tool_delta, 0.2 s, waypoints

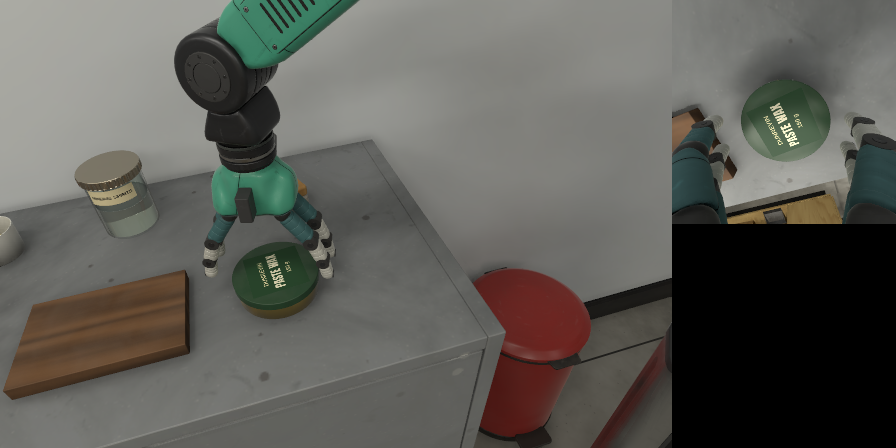R -112 388 406, -2 100 1, 100 2 -7, 126, tips 19 -74 146, 18 74 147, -18 74 147, -18 -74 147. Camera 447, -5 64 77, 100 7 0

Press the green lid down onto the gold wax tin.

R500500510t500500500i500500500m500500500r500500500
